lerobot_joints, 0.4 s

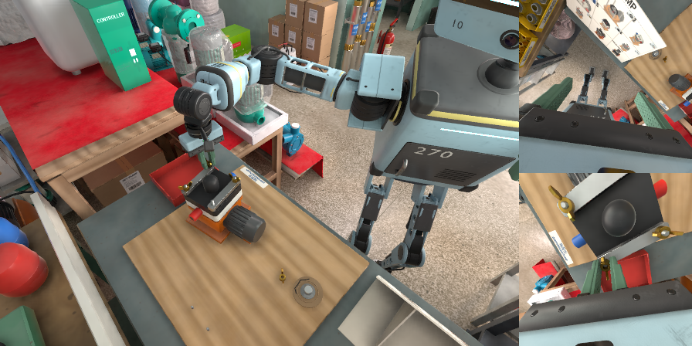R joints 90 106 -63 91 97 -95 -68, 283 -679 194, 0 1 -100, 82 -58 0, 17. L joints 150 0 -81 59 121 -115 69, 432 -20 479, 0 0 -100, 0 -100 0, 110. Torso joints 447. Base. Camera 782 -348 772, -64 -22 -74, -28 96 -3
{"right_j1.pos": 89.8, "right_j2.pos": 106.4, "right_j3.pos": -63.4, "right_j4.pos": 90.9, "right_j5.pos": 96.7, "right_j6.pos": -95.0, "right_j7.pos": -68.4, "right_grip.pos": 15, "left_j1.pos": 150.1, "left_j2.pos": 0.2, "left_j3.pos": -81.1, "left_j4.pos": 58.8, "left_j5.pos": 121.0, "left_j6.pos": -115.1, "left_j7.pos": 68.8, "left_grip.pos": 100, "t1.pos": 446.6, "forward.pos": 0.0, "left.pos": 0.0, "turn_left.pos": 0.0}

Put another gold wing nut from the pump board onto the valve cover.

{"right_j1.pos": 91.6, "right_j2.pos": 106.4, "right_j3.pos": -66.0, "right_j4.pos": 91.4, "right_j5.pos": 96.3, "right_j6.pos": -94.2, "right_j7.pos": -44.6, "right_grip.pos": 0, "left_j1.pos": 150.0, "left_j2.pos": 0.3, "left_j3.pos": -81.2, "left_j4.pos": 58.9, "left_j5.pos": 121.0, "left_j6.pos": -115.0, "left_j7.pos": 68.9, "left_grip.pos": 100, "t1.pos": 447.2, "forward.pos": 0.1, "left.pos": -0.1, "turn_left.pos": 0.0}
